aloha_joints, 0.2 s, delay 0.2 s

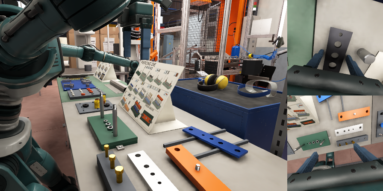R joints 119 66 -84 118 -62 112 -122, 335 -279 318, 0 1 -100, 0 -100 -1, 110. L joints 83 34 -103 42 99 -75 7, 607 366 15, 0 0 -100, -1 -100 0, 70. Torso joints 418. Base. Camera 127 -758 337, 43 87 -25, 90 -44 1
[1.454, 0.589, -1.792, 0.734, 1.721, -1.307, 0.126, 0.63, 2.080, 1.153, -1.473, 2.059, -1.089, 1.950, -2.128, 1.00, 0.418, 0.000, 0.000, 0.000]

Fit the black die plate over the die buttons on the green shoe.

[1.455, 0.597, -1.793, 0.747, 1.719, -1.305, 0.132, 0.38, 2.080, 1.153, -1.473, 2.059, -1.090, 1.950, -2.129, 1.00, 0.418, 0.000, 0.000, 0.000]
